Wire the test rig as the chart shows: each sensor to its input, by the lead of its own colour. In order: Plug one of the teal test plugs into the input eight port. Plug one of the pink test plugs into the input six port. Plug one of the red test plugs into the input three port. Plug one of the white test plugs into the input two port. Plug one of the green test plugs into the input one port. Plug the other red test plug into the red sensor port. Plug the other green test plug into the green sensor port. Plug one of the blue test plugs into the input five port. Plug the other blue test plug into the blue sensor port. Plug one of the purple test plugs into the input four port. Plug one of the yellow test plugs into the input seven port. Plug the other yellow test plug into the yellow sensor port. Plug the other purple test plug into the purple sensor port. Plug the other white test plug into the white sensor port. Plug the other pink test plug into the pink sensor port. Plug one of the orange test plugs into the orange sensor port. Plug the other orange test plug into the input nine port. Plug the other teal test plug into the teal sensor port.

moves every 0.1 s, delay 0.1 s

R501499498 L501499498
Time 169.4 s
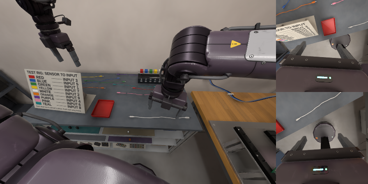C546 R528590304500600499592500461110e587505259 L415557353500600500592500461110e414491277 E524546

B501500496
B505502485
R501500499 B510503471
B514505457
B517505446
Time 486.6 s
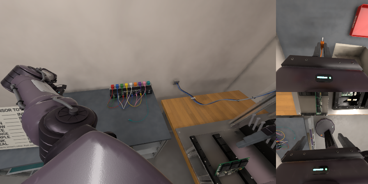C545 R566561251500600499525499403110e592495178 L352649365509600501513500401011e401551313 E542545

L505497498501499500500
L512495497501499499500
L522492497501499499500
L531489498501498499500
L540486499501497498500
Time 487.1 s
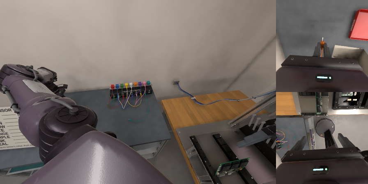C545 R566561251500600499525500403110e592495178 L357647365510600502514501401011e399547309 E542545

L545486498501497498500
L548485499501497498500
R500499499 L549485499501497497500
L548486498501496497500e493499481
L547486497501495498500
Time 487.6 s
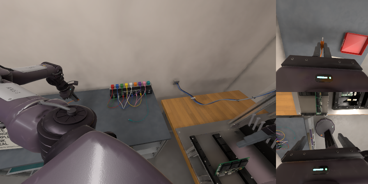C545 R566561251500600499525500403110e592495179 L381640365512599505520502402011e393540296 E542545

L548487496500493498500
L550489496500491498500
L550491496500490498500
L548492495499489497500
L547492495498487497500
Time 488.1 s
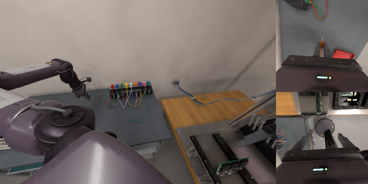C545 R566561251500600499525500403110e592495179 L411633364515599508537502407011e390541288 E542545

L547493495498486497500e500510505
L547494494498485497500
L546495494498484497500
L544496494498484497500
L543497494498484497500
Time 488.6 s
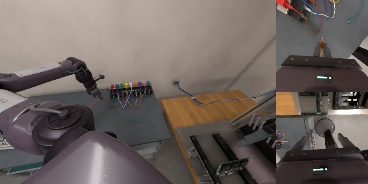C545 R566561251500600499525500403110e591494179 L434630362517598509559497419011e391544291 E542545

L542497495498483497500
L542497496498483497500
L541498498498484497500
L541500501499484498500
L541501506499483498500
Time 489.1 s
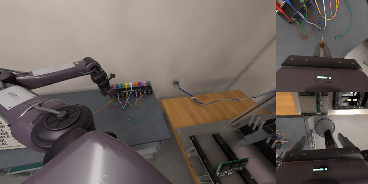C545 R566561251500600499525500403110e591494179 L457629361519598511581491442011e394547301 E542545

L540502510499483499500
L537505514499483500500
L535508519499484501500
L533510525499484503500
L531511531498484504500e544509539
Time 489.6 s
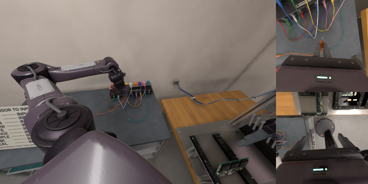C545 R565561251500600499525500403110e591494178 L478632368515598514595489470011e406552319 E542545

L527513533498485504500e547507535
L524514534498486504500e548508530
L521515536498487504500e551509526
L518514539498487504500
L512515542498488503500
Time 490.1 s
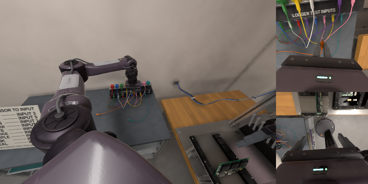C545 R565561251500600499525500403110e591495178 L492641387504599512600496498011e431557337 E542545

L505516544499490501500
L499513539500493500500
L495510531501496500500
L495506520501498500500
L497503511501498500500
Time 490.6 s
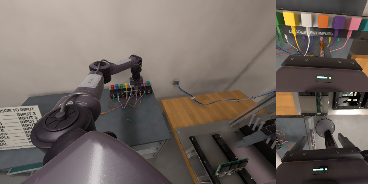C545 R565561251500600499525500403110e591495178 L495649409500600509599499515011e456562342 E542545

L498500504
hold
hold
L499500499
L499501499
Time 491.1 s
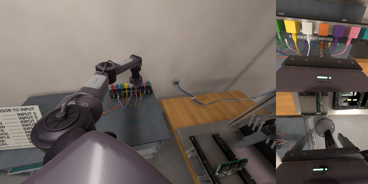C545 R565561251500600499525500403110e591495178 L494651413499600510599499517011e461563343 E542545

L500500500
L500499501
L499498500
L499498499
L499498499
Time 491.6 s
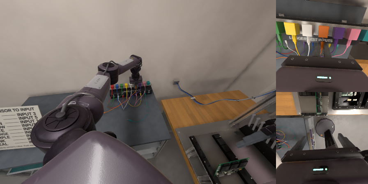C545 R565561251500600499525500403110e591495178 L494651414499600509599499517011e463563343 E542545

hold
hold
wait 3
L500498496
hold
L499499497
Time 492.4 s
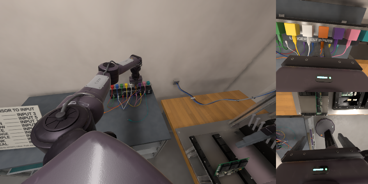C545 R565561251500600499525500403110e591495178 L494651414500600510599499516011e463563343 E542545

hold
hold
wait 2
L499498498
L499498499
hold
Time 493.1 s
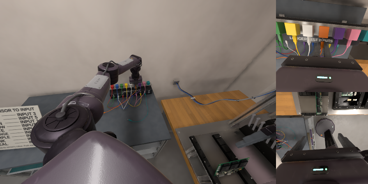C545 R565561251500600499525500403110e591495178 L494651414499600509599499517011e464563343 E542545

L500499500
L500499501
L499498502
hold
hold
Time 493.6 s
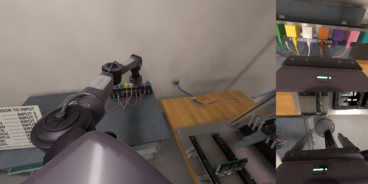C545 R565561251500600500525500403110e591495178 L494651416499600509599499516011e468563343 E542545

hold
L498499501
L498499504e525503496
L498500504500499501500e531504495
L498499506501499501500e526505495
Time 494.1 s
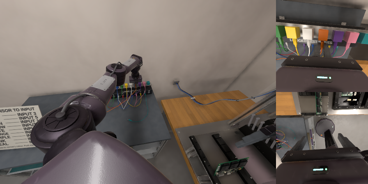C545 R565561251500600500525500403110e591495178 L494651417500600508599499517011e472564342 E542545

L497499507e517505495
L497498509e510503497
L497498508
L497498507
hold
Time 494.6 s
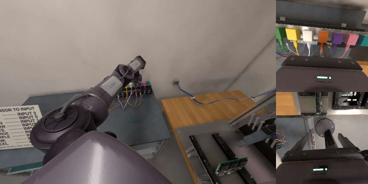C545 R565561251500600500525500403110e591495179 L493651419499600507599500517011e480565341 E542545

hold
L497500504e491494503
L497499502e483490506
L498499499e482491505
L498499497e483492504
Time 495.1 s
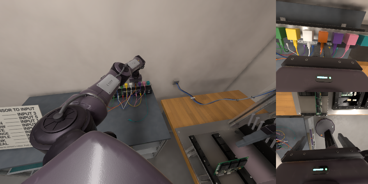C545 R565561251499600500525500403110e591495179 L493651418499600508599500517011e476563342 E542545

L499498496e488495503
Le494498501
L499498496
hold
hold
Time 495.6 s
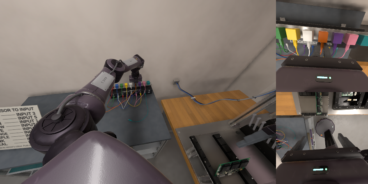C545 R565561250500600499525500403110e591494178 L493650417499600509599499517011e470559342 E542545

hold
L499498495500500500519
hold
hold
hold
hold
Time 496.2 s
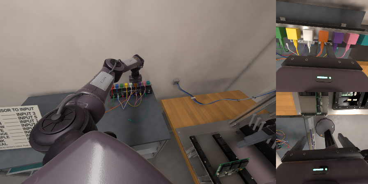C545 R565561250500600500525500403110e591495178 L493650417499600509599499517030e469559343 E542545

hold
hold
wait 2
L499498497
hold
L499496497
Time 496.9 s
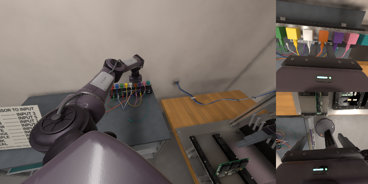C545 R565561251500600499525500403110e591494178 L493650417499600509599499517030e469559343 E542545

L499493497501500500500
L499488497504500501500
L500483497507499501500
L500481498509497502500
L499482500512495503500
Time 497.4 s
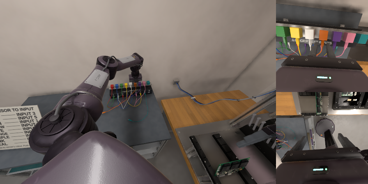C545 R565561250500600499525500403110e591494178 L493645417498599517598499518030e458554343 E542545

L500485501513495503500
L500487501514495503500
L499489501513495503500
L498490501511495502500
L499493501508496502500
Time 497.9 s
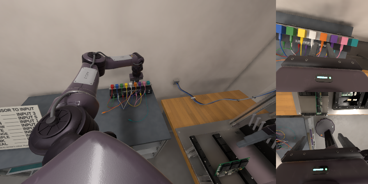C545 R565561251500600499525500403110e591494178 L493638418490592537596500527030e449551343 E542545

L499496500505498502500
L500497499503499501500
hold
hold
hold
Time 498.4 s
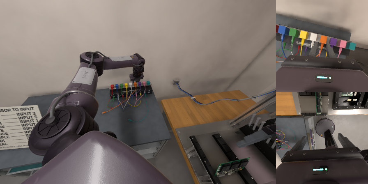C545 R565561251500600499525500403110e591494178 L492636419486588545595499531030e448551342 E542545

hold
hold
L500499499
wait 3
Le500508500
Le497515500
Le498517499
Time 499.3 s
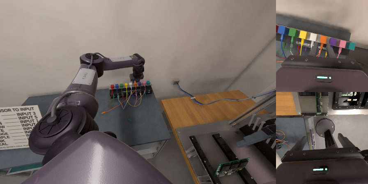C545 R565561251500600499525500403110e591495178 L492637419486588545595499531030e448552342 E542545

Le499517499
Le499519498
Le500519498
Le500517498
Le501517498
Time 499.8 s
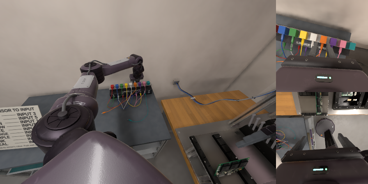C545 R565561251500600499525500403110e591495178 L492637419486588545595499530030e445563341 E542545

Le502517497
Le503518496
Le503519496
Le504519496
Le505519496
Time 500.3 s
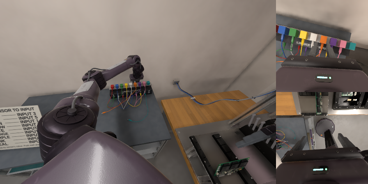C545 R565561251500600499525500403110e591494178 L492637419486588545595499530030e445571339 E542545

Le505518495
Le506519494
Le507519494
Le508519493
Le508519492
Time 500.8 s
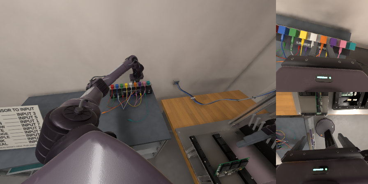C545 R565561251500600499525500403110e591495178 L492637419486588545595499530030e447581336 E542545

Le509519492
Le509519492
Le509519491
Le509518490
Le508517489
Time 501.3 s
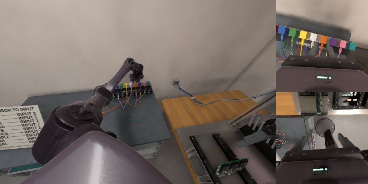C545 R565561251500600499525500403110e591495178 L492637419486588545595499530030e452594330 E542545

Le508516489
Le507515490
Le505513490
hold
hold
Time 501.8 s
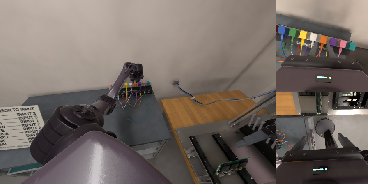C545 R565561251500600499525500403110e591495178 L492637419486589545595499531030e455602325 E542545

hold
hold
L497499496500499500500
L494499492500497499500
L490498487500493498500
